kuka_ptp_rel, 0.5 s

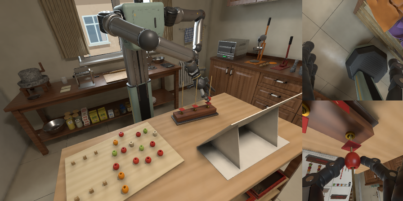R joints 76 -6 -114 79 -46 -37 53, 536 166 960, 49 23 -84, -43 90 0, 24, tips 0 -22 145, 23 94 137, 0 20 146, -23 88 140. L joints 60 93 -129 122 -12 -30 -146, 207 441 885, 17 2 -99, 49 -87 7, 126, tips 0 76 145, 23 -74 147, 0 -74 147, -23 -74 147. Torso joints 929. Base. Camera 1011 -546 1431, -75 44 -50, 55 83 -9

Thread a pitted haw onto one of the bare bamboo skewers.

R: PTP_REL {A1 -0.77, A2 -0.65, A3 -1.59, A4 -1.39, A5 1.88, A6 0.28, A7 -0.52}
R: GRIP(27.8)
R: SET_thumb({thumb_x 0.0, thumb_y -3.7, thumb_z 0.4})
R: SET_middle({middle_x 0.0, middle_y 7.7, middle_z 1.7})
R: SET_ring({ring_x 0.0, ring_y -3.4, ring_z 3.4})
